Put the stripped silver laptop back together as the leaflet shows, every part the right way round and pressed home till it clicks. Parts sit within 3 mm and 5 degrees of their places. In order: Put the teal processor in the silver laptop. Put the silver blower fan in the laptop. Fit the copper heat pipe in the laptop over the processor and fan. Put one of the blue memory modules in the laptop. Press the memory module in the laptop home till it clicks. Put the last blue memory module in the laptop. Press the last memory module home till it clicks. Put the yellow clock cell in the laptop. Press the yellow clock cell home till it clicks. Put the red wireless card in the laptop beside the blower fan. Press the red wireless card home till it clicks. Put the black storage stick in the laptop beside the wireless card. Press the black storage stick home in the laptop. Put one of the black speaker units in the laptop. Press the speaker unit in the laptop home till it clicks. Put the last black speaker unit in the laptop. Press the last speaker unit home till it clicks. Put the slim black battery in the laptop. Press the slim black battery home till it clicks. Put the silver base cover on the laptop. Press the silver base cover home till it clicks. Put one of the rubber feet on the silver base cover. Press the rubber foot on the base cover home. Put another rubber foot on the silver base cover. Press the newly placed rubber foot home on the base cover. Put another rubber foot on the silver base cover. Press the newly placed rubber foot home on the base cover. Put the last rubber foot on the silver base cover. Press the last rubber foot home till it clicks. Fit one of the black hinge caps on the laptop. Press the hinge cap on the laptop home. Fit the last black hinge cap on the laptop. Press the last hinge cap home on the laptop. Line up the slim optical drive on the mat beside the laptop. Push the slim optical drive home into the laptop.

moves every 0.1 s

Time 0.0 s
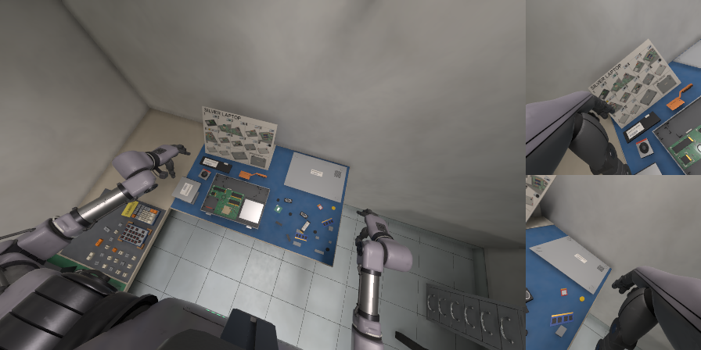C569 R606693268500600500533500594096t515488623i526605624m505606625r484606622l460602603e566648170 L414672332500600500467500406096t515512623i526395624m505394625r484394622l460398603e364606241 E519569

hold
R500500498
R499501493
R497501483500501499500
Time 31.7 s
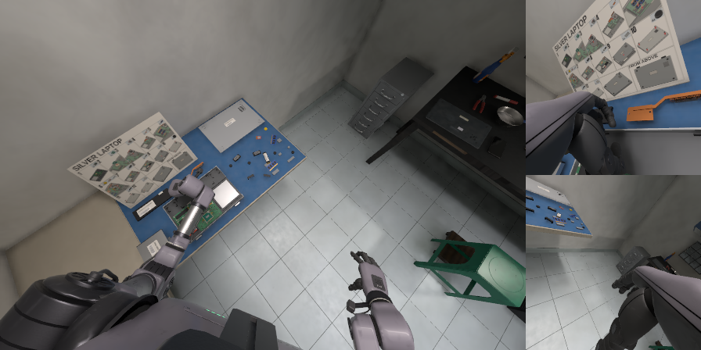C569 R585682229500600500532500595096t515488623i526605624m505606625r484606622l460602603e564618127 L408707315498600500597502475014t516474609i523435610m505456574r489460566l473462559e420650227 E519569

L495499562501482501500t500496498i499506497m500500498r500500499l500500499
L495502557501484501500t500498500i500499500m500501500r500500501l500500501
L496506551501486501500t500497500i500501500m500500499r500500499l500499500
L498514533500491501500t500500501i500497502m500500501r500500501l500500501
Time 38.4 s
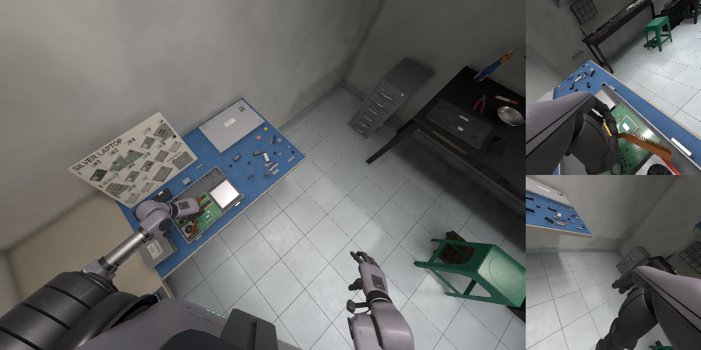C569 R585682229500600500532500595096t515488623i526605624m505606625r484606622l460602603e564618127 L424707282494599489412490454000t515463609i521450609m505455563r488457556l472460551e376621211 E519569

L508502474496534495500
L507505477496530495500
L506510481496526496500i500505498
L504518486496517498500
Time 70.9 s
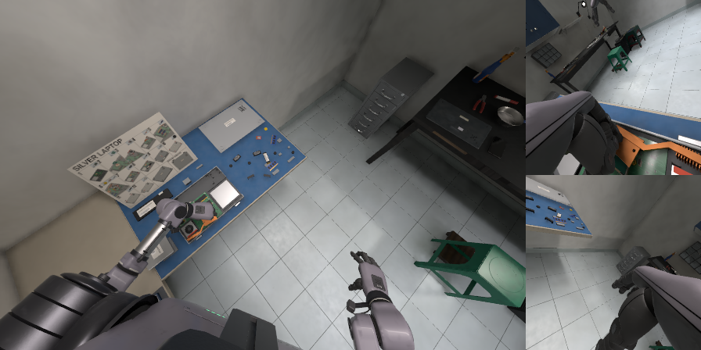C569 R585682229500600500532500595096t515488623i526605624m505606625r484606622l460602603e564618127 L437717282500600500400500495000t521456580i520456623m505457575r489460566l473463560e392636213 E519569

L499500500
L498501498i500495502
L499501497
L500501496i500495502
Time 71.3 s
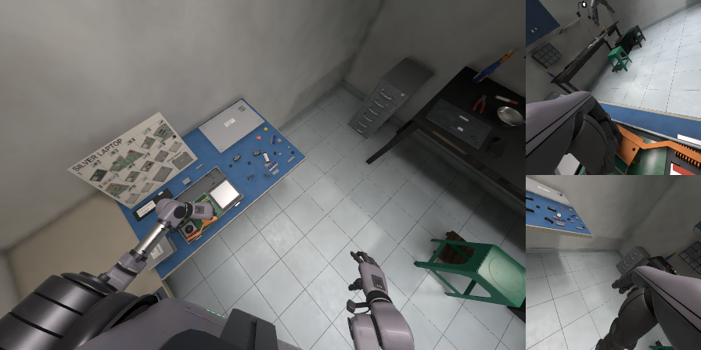C569 R585682229500600500532500595096t515488623i526605624m505606625r484606622l460602603e564618127 L437717282500600500400500495000t521456580i520454624m505457575r489460566l473463560e391636213 E519569

L502501495i500495502
L503501495
L504501496
L504502497
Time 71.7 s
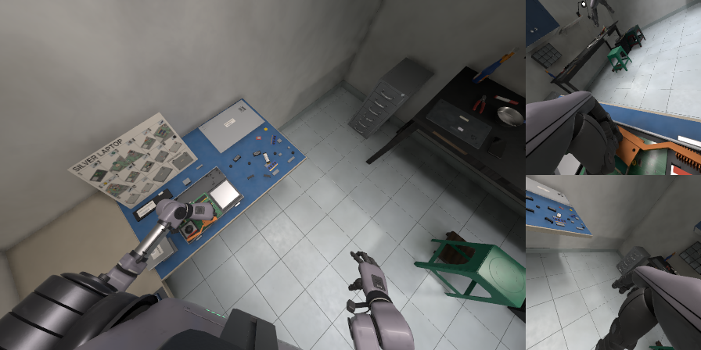C569 R585682229500600500532500595096t515488623i526605624m505606625r484606622l460602603e564618127 L437717282500600501400500495000t521456580i520455624m505457575r489460566l473463560e392636213 E519569

L502503498
L500503498i501492503
L500503498
hold
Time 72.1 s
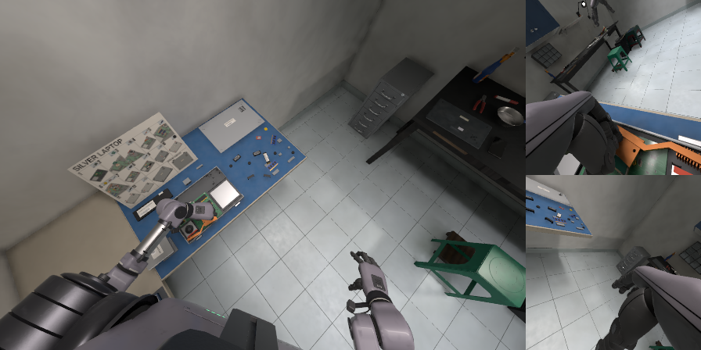C569 R585682229500600500532500595096t515488623i526605624m505606625r484606622l460602603e564618127 L437717282500600501400500495000t521456580i520455624m505457575r489460566l473463560e392636213 E519569

L501497498
L501489498
L501484498i501492502
L500483500i500499500
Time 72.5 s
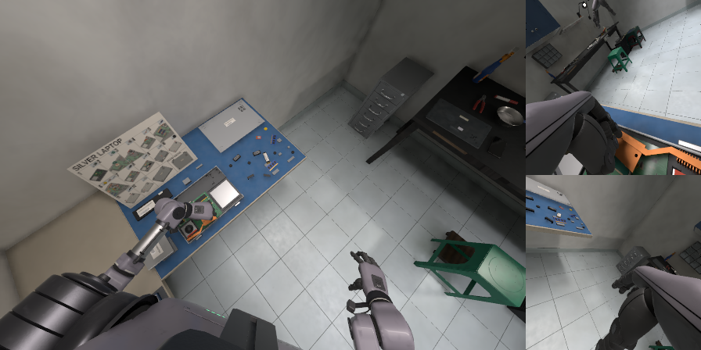C569 R585682229500600500532500595096t515488623i526605624m505606625r484606622l460602603e564618127 L437714282500600500400500495000t521456580i521449626m505457575r489460566l473463560e390634213 E519569

L500489500i500503499
L500496500i500502499
hold
hold
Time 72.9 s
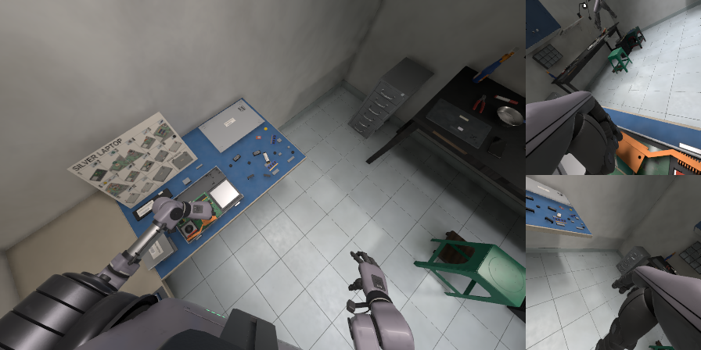C569 R585682229500600500532500595096t515488623i526605624m505606625r484606622l460602603e564618127 L437711282500600500400500495000t521456580i520455624m505457575r489460566l473463560e388633213 E519569

hold
Li500498501
L499503501
L496509503
L495513503
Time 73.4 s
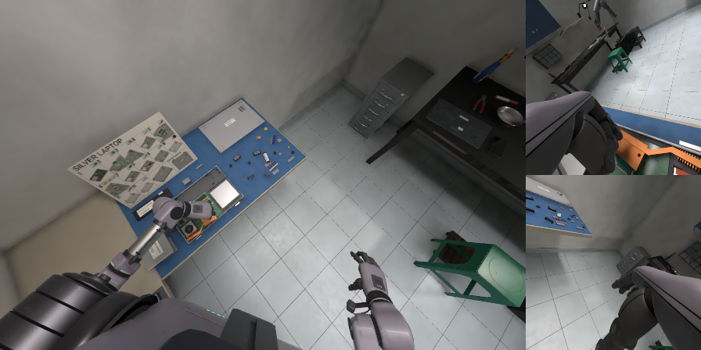C569 R585682229500600500532500595096t515488623i526605624m505606625r484606622l460602603e564618127 L437712282500600500400500495000t521456580i520453625m505457575r489460566l473463560e388633214 E519569

L496512503
L497509502499500501500
L498507501
L500504500
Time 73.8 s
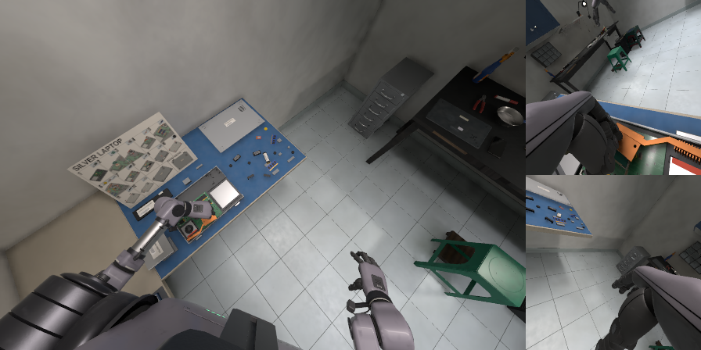C569 R585682229500600500532500595096t515488623i526605624m505606625r484606622l460602603e564618127 L435716283500600499400500495000t521456580i520453625m505457575r489460566l473463560e390635215 E519569

L500502499
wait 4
L500501499
L501502498
hold
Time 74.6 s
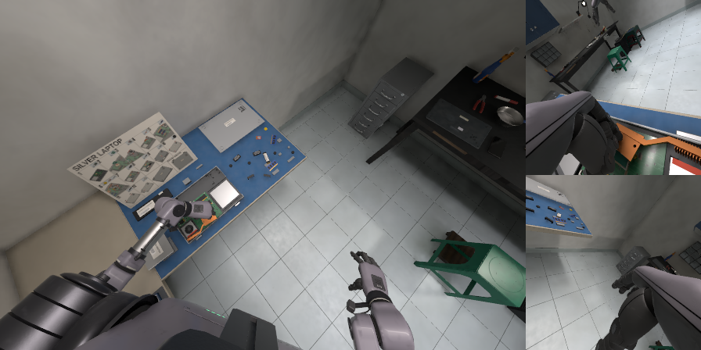C569 R585682229500600500532500595096t515488623i526605624m505606625r484606622l460602603e564618127 L435717283500600499400499495000t521456580i520453624m505457575r489460566l473463560e391635215 E519569

L501502497
L501501497
L502501497
L502501497
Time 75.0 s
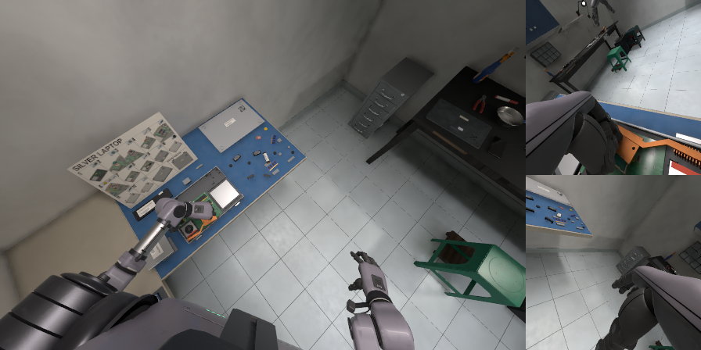C569 R585682229500600500532500595096t515488623i526605624m505606625r484606622l460602603e564618127 L436717282499600499400499495000t521456580i520453624m505457575r489460566l473463560e391636214 E519569

hold
L501501498i500498501
L502501499
L501501500
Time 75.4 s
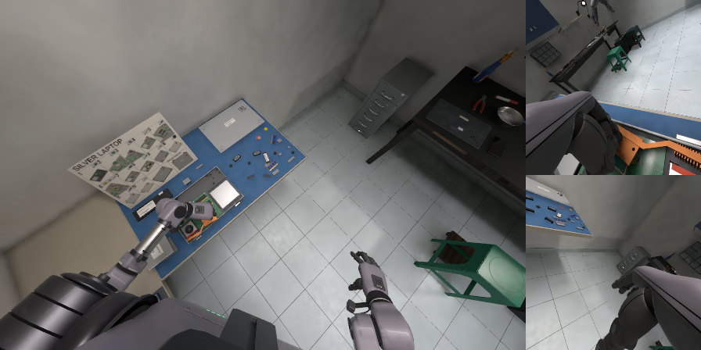C569 R585682229500600500532500595096t515488623i526605624m505606625r484606622l460602603e564618127 L436717282499600499400499495000t521456580i520454624m505457575r489460566l473463560e392636213 E519569

L499500501
L498500500i500496501
L498501499
L499501497i500497501
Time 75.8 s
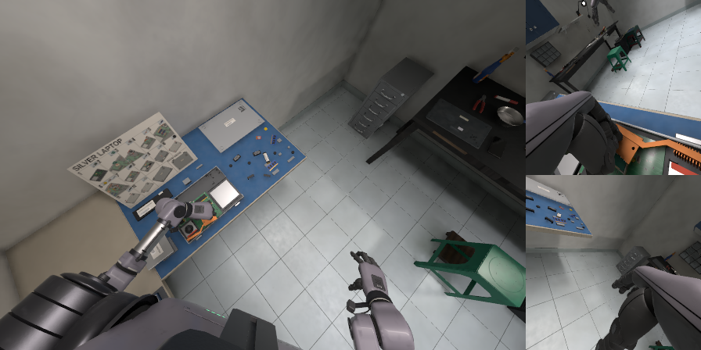C569 R585682229500600500532500595096t515488623i526605624m505606625r484606622l460602603e564618127 L436717282500600499400499495000t521456580i520454624m505457575r489460566l473463560e391636214 E519569

L500500496i500496502
L501500496
L503501496
L504501497
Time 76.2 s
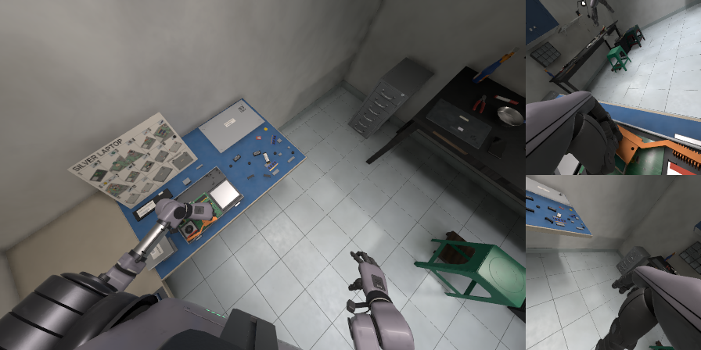C569 R585682229500600500532500595096t515488623i526605624m505606625r484606622l460602603e564618127 L436717282499600500400499495000t521456580i520454624m505457575r489460566l473463560e392636213 E519569

L504501498i500494502
L502502499
L500503499
L500503499
